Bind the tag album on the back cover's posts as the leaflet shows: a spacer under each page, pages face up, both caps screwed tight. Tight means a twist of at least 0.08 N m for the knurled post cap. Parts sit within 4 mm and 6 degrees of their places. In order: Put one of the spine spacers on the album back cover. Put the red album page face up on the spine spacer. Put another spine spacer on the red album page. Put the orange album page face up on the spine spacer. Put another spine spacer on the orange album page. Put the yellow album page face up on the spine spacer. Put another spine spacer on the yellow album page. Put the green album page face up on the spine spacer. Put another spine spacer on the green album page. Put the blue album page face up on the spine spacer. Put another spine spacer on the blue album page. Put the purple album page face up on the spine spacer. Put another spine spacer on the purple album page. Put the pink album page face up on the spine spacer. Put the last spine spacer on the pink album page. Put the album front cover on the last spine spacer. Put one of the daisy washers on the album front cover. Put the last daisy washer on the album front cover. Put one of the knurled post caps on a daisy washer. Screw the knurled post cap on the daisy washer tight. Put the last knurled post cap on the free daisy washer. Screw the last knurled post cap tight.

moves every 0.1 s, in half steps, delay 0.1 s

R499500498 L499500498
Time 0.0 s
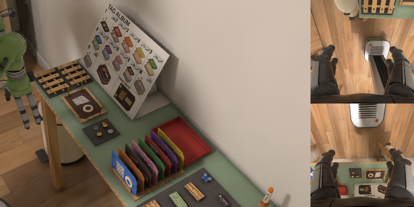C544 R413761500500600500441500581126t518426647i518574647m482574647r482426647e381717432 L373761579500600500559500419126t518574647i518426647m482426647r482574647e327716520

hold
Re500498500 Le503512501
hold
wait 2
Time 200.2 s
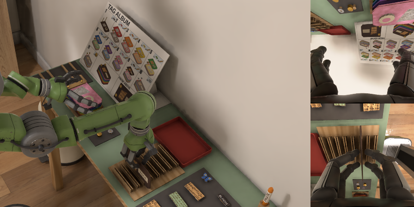C544 R509788476500600500419500441011t519487647i518513647m482513647r482486647e439725442 L461772536583541537459500591126t519589637i518411637m482411637r482589637e332742514

Rt500505500i500495500m500494500r500505500
Rt500505500i500495500
Rt500505500i500494500m500494500r500505500
Rt500505500i500495500m500495500r500505500
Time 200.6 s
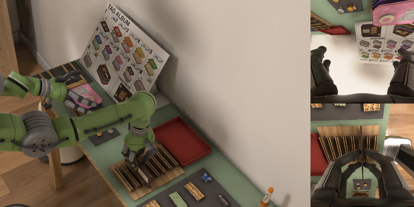C544 R509788476500600500419500441001t519492647i518508647m482508648r482491647e439725442 L461772536583540537459500591126t519589637i518411637m482411637r482589637e332742514

Rt500500499i500499500m500499500r500505500
Rt500505497i500492496m500491495r500507496
Rt500510494i500484491m500484491r500514492
Rt500514493i500479488m500478488r500519489
Ri500481490m500480490
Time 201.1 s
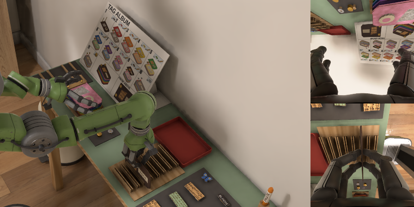C544 R509788476500600500419500441000t519493646i518507646m482506646r482492646e439725442 L461772536583541537459500591126t519589637i518411637m482411637r482589637e332742514

R500486500
R501474502
R503466503
R503462501
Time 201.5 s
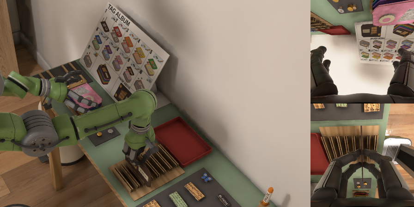C544 R509785476500600500419501441000t519493646i518506646m482506646r482493646e440723442 L461772536583540537459500591126t519589637i518411637m482411637r482589637e332742514

R503452501
R498444501e505470503 Le500502500
R492428509
R481420521
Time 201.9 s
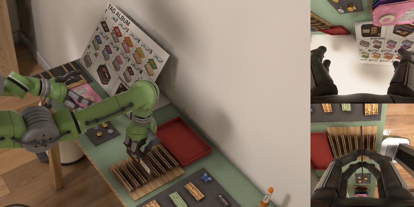C544 R510774477501600500419501441000t519493646i518506646m482506646r482493646e440717443 L461772536583540537459500591126t519589637i518411637m482411637r482589637e332742514

R465438547
R450464568
R449484571
R454494561
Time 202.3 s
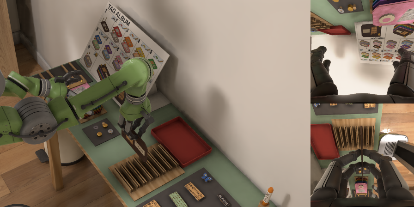C544 R502762488501600500419501441000t519493646i518506646m482506646r482493646e438714446 L461772536583540537459500591126t519589637i518411637m482411637r482589637e332742514

R466498544
R477500528
R489500512
R496498501
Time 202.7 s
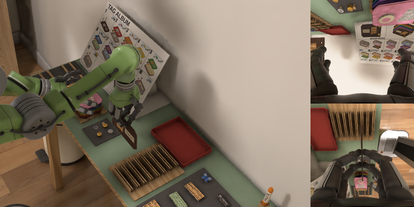C544 R495762497501600500419500441000t519493646i518506646m482506646r482493646e437714449 L461772536583541537459500591126t519589637i518411637m482411637r482589637e332742514

hold
hold
R493500513499502504500
R488502527497504509500 L497498499
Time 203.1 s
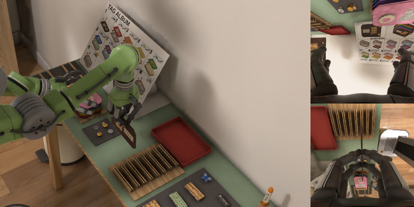C544 R495762498499600500419499442000t519493646i518506646m482506646r482493646e437714449 L461772536583540537459500591126t519589637i518411637m482411637r482589637e332742514

R482504548492508513500
R473506567489510518500
R468506586486512523500
R466508592485516526500 L497500499
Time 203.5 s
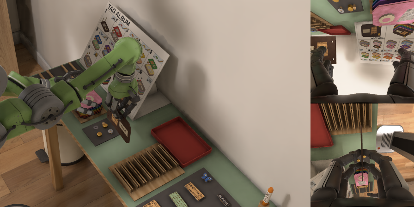C544 R490764509488599493416486447000t519493646i518506646m482506646r482493646e445709462 L461771536583541538459500591126t519589637i518411637m482411637r482589637e331742514

R468506584487516525500
R469504568489514525500
R470500558491512519500
R467498555494508514500
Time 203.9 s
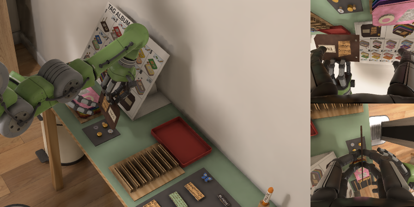C544 R482765528466593483416462460000t519493646i518506646m482506646r482493646e454702479 L461772536583541538459500591126t519589637i518411637m482411637r482589637e331742515

R458494553498504507500
R451490551
R457492537
R469492522
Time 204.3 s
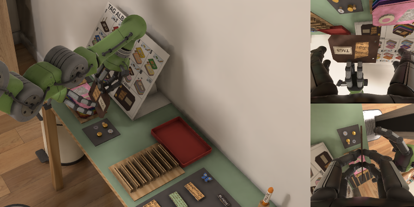C544 R473764538463591483417459462000t519493646i518506646m482506646r482493646e452701486 L461772536583540538459500591126t519589637i518411637m482411637r482589637e331742515

R484494509
hold
hold
hold
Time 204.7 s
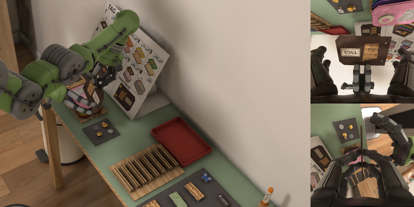C544 R470763540463591483417460462000t519493646i518506646m482506646r482493646e451701486 L460772536583540537459500591126t519589637i518411637m482411637r482589637e331742515

hold
hold
hold
L499498496
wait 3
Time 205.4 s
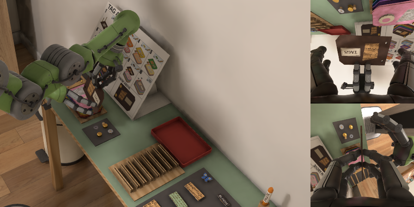C544 R470763540463591483417460462000t519493646i518506646m482506646r482493646e451701486 L461771535583540537459500591126t519589637i518411637m482411637r482589637e331742515

L509502503502500499500
L519506507501500497500
L526508511503500495500
L530510514
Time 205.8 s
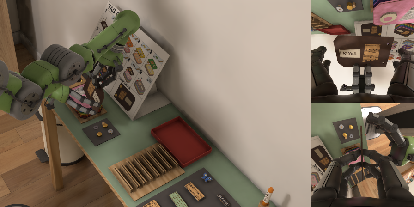C544 R470763540463591483417460462000t519493646i518506646m482506646r482493646e451701486 L464773537584538538459500591126t519589637i518411637m482411637r482589637e335743514

L529510512501500497500
L521508506
L509504503
hold
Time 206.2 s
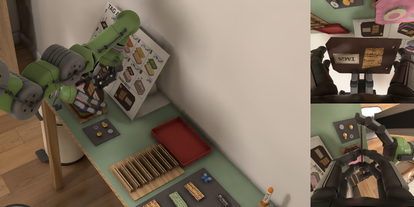C544 R471763540463591483417460462000t519493646i518506646m482506646r482493646e451701486 L469775540585537538459500591126t519589637i518411637m482411637r482589637e339745513

hold
L499498496
Lt500494504i500505504m500506504r500494504
Lt500488508i500511508m500512508r500489508
Lt500488508i500512508m500513508r500488508
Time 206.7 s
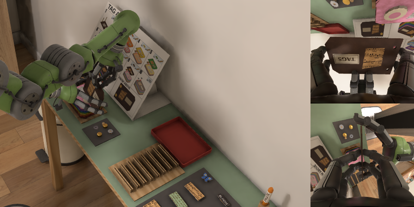C544 R471763540463591483417460462000t519493646i518506646m482506646r482493646e451701486 L469775540585537538459500591126t519583642i518416641m482416641r482585641e339745513

Lt500501499i500502500m500501500r500498500
Lt500499499i500506501m500506502r500493502
Lt500498500i500506502m500507502
Lt500496501i500505502
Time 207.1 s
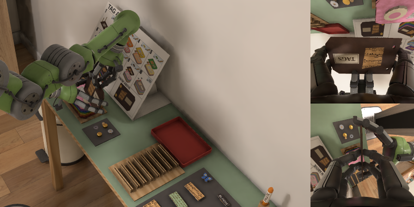C544 R470763540463591483417460462000t519493646i518506646m482506646r482493646e451701486 L469775540585537538459500591126t519584640i518417641m482417641r482584640e339745513

Lm500505502r500493503
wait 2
Rt500509496i500486493m500485493r500515493
Rt500503499i500495498m500495498r500505498
Rt500499500i500501500m500501500r500499500
Rt500499500i500501500m500501500r500499500
Rt500498500i500502500m500502500r500498500
Rt500498500i500502500r500498500
Rm500502499
hold
R499498498i500502500m500503500
R504488499t500499500r500499500
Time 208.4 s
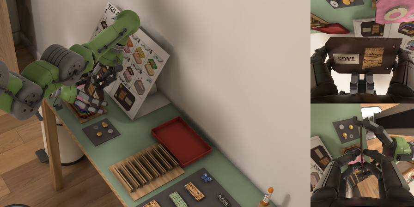C544 R470763540463591483417459462005t519489646i518510647m482510646r482489647e451701486 L469775540585537538459500591126t519583640i518417641m482417641r482584640e339745513

R508478498
R515476487501500497500
R523480472503498495500 L497500499
R526494450506496492500 L495500504496498508500
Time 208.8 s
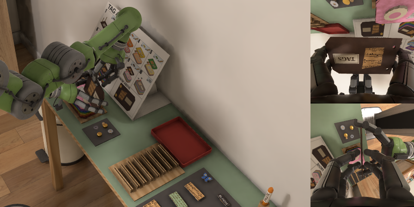C544 R474759538465592484416462461007t519488646i518512647m482512647r482488647e452699484 L469775540585537538459500591126t519583640i518417640m482417641r482584640e339745513

R526508431507492489500 L492504507492496515500
R530516417507492487500 L489506512488496521500
R534518409508492485500 L486508517484494528500
R534520408507490483500 L485510519483494533500
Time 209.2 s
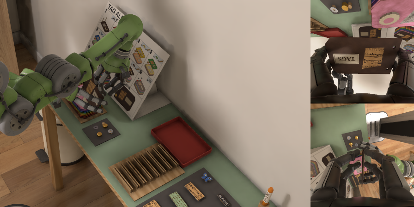C544 R480761524473596488415471456007t519488646i518512647m482512647r482488647e447705469 L467776542578550537457501590126t519583640i518417640m482417641r482584640e342745511

R534520409507490483500e472524431 L485512519483494533500e522504497
R534520409508490485500 L486512521481494533500e548506499
R534520409506490486500 L488510523481494533500
R534522409506492486500 L486510523481494533500
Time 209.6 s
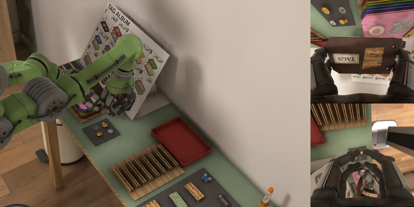C544 R489766504486599494416485448007t519488646i518512647m482512647r482488647e441711454 L464780547562572531452503588126t519583640i518417640m482417641r482584640e352746511

R533520412508492485500 L486510523483494533500
R528518422506492486500 L486512523483494533500
R524514436505494488500 L486514523482494535500
R515510455502496493500 L484514524482494535500
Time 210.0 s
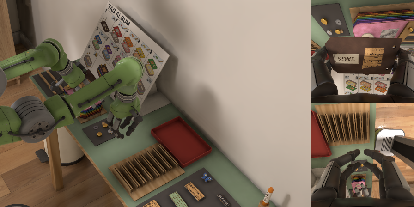C544 R497770485497600500418498442007t519488646i518512647m482512647r482488647e435716443 L460784552539590521448503585126t519583640i518417641m482417641r482584640e365745515

R510506472501496496500 L486512523481492533500
R504504486501498496500 L488510523481492533500
L488510521483494533500
L492508515483494533500
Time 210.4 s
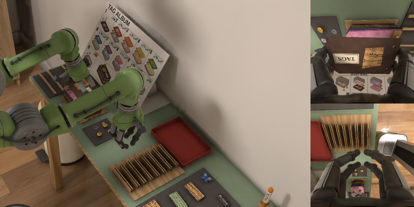C544 R499771481500600501419500441007t519488646i518512647m482512647r482488647e433718441 L457786556518598510444502583126t519583640i518417641m482417641r482584640e378742521

L495506510484494530500
R497498499 L492514513490498520500
L488524514
L488530510
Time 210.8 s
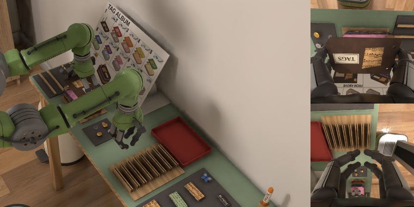C544 R499771481500600500419500441007t519488646i518512647m482512647r482488647e433718441 L455790559500600500441500581126t519583640i518417641m482417641r482584640e386739525

L493526504500498500500
L496516501
hold
hold
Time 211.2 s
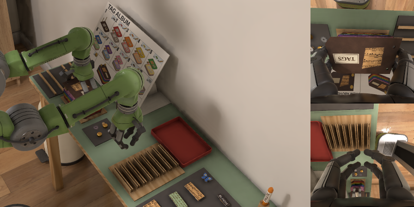C544 R499771481500600500419500441007t519488646i518512647m482512647r482488647e433718441 L454794560499600500441500581126t519583640i518417641m482417641r482584640e386740526

hold
hold
L497502499
L497506499500502500500
L498510501
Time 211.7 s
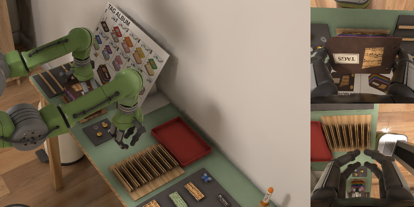C544 R499771481500600500419500441007t519488646i518512647m482512647r482488647e433718441 L454795560499600500441500581126t519583640i518417641m482417641r482584640e385740525

L498510501501500502500
L499508498
L499508498t500497502i500503502m500504502r500493504
L498508501
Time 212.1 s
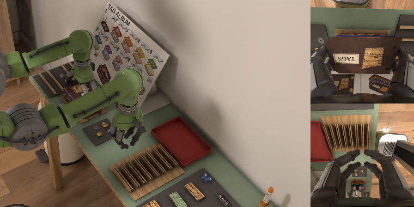C544 R499771481500600500419500441007t519488646i518512647m482512647r482488647e433718441 L454798560498600500441499581126t519582641i518417640m482417641r482584640e386740526

L498508501
hold
hold
hold
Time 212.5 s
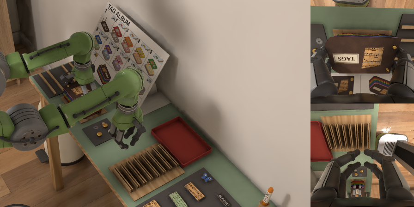C544 R499771481500600500419500441007t519488646i518512647m482512647r482488647e433718441 L454799560498600500441499581126t519582641i518416640m482417640r482583641e386740526

hold
Lt500498501i500504502m500504502r500495502
Lt500499501i500501501m500501501r500498501
Lt500501500i500499500m500499500r500501500
Lt500501499i500499499m500499499r500501499
Lt500502498i500498498m500499498r500502498
Lt500502498i500498498m500498498r500502498
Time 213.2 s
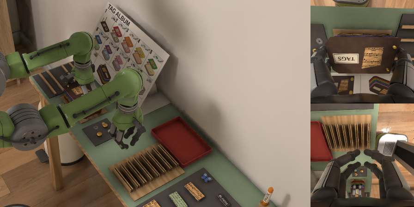C544 R499771481500600500419500441007t519488646i518512647m482512647r482488647e433718441 L454799560498600500441499581126t519584641i518415640m482415640r482585640e386740526

L497500499
Lt500503498i500498499r500502499
Lr500502499
Lm500499499
Lt500502499m500498499
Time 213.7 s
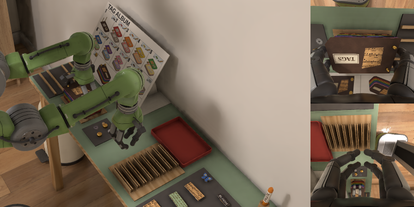C544 R499771481500600500419500441007t519488646i518512647m482512647r482488647e433718441 L454799560498600500441499581126t519588637i518412638m482412637r482588638e386740526

Lt500501500
Lm500499500
L497496499
L497484499
L499470498
L506452492
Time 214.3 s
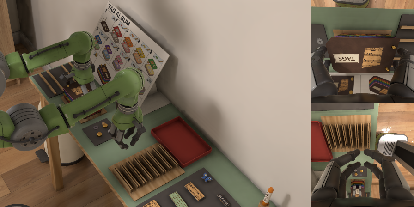C544 R499771481500600500419500441007t519488646i518512647m482512647r482488647e433718441 L454796560499600500441499581126t519588638i518412638m482412637r482588638e386740525

L514438483
L530450468
L544470453
L539486458
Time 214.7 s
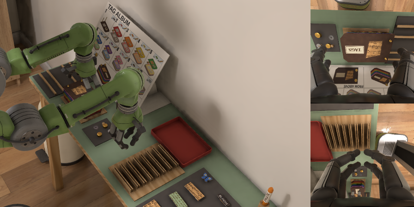C544 R499771481500600500419500441007t519488646i518512647m482512647r482488647e433718441 L459786555499600501441499581126t519588638i518412638m482412637r482588638e390736525

L524494471
L510496486
L501498496
hold
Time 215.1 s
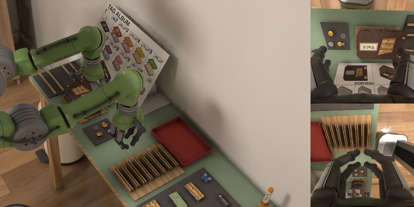C544 R499771481500600500419500441007t519488646i518512647m482512647r482488647e433718441 L464785550498600500441499581126t519588638i518412638m482412637r482588638e393735524

hold
hold
hold
L498500501
L499500503
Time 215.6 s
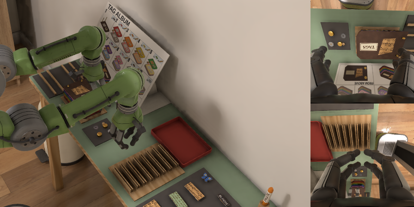C544 R499771481500600500419500441007t519488646i518512647m482512647r482488647e433718441 L464785550498600500441499581126t519588638i518412638m482412637r482588638e393735524

hold
hold
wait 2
Lt500496503i500504503m500504503r500496503
Lt500491506i500509506m500509506r500491506
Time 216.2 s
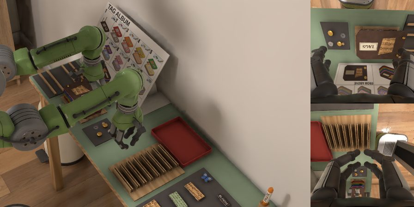C544 R499771481500600500419500441007t519488646i518512647m482512647r482488647e433718441 L464785550498600500441499581126t519588638i518412638m482412637r482588638e393735525

Lt500488508i500513508m500513508r500488508
Lt500489506i500511507m500511507r500489507
hold
hold
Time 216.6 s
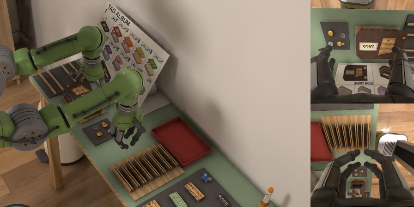C544 R499771481500600500419500441007t519488646i518512647m482512647r482488647e433718441 L464785550498600500441499581126t519575646i518423646m482423645r482577645e393735525

Lm500502501
Li500501500
L503498495t500495500i500506500m500506500r500494500
L510500486499502498500t500489500i500512500m500512500r500489500
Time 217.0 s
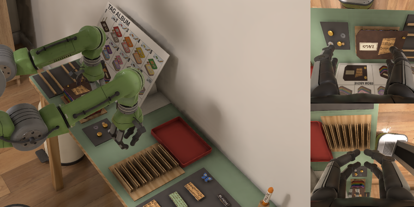C544 R499771481500600500419500441007t519488646i518512647m482512647r482488647e433718441 L465785549499600500442499581125t519571647i518429647m482429647r482571647e393735525

L518500477499504498500t500488500i500511500m500511500r500489500
L523500472500506500500t500490499i500510499m500511499r500490499
L526502471500506500500t500494500i500510500m500511500r500490500
L526502471499506498500t500495500i500511500m500511500r500489500
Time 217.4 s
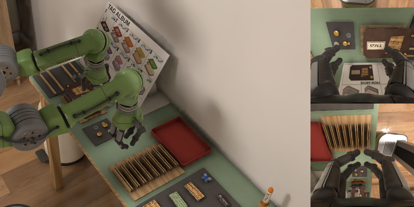C544 R499771481500600500419500441007t519488646i518512647m482512647r482488647e433718441 L470786544499600500445499583101t519559646i518442647m482442647r482558647e397734523

L524500471t500495500i500511500m500512500r500488500
L524502471501504497500t500494500i500511500m500511500r500489500
L524502471501506497500t500493500i500511500m500512500r500489500
L524500471499506498500t500492500i500511500m500512500r500488500
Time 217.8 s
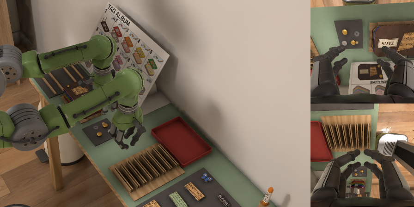C544 R499771481500600500419500441007t519488646i518512647m482512647r482488647e433718441 L476786538500600501448499585081t519552647i518455647m482456647r482545647e401733522

L524498471499506498500t500491500i500512500m500512500r500488500
L526498471500506500500t500491500i500512500m500512500r500488500
L526500471500506500500t500491500i500512500m500512500r500488500
L524500471499506498500t500490500i500512500m500512500r500488500
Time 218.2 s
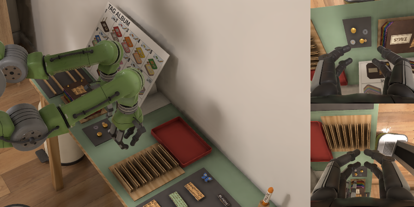C544 R499771481500600500419500441007t519488646i518512647m482512647r482488647e433718441 L482787532500600501452499588056t519541647i518468647m482470647r482531647e406731520

L523508472499506498500t500488500i500513500m500512500r500487500
L522520476t500488500i500506500m500506500r500494500
L515536483500504500500t500488500i500506500m500505500r500494500
L508546491t500491500i500502499m500501499r500498499
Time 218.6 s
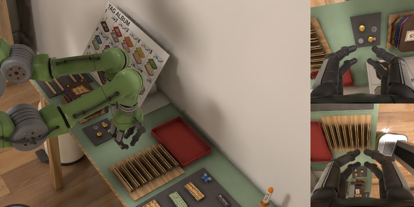C544 R499771481500600500419500441007t519488646i518512647m482512647r482488647e433718441 L487791527499600501455499589031t519526647i518479647m482480647r482521647e410729518

L501548496499502498500t500498499i500509498m500508498r500492498
L497538499t500499500i500502500m500501500r500499500
L496524499t500499500i500501500r500499500
Lt500495499i500503499m500503499r500497499
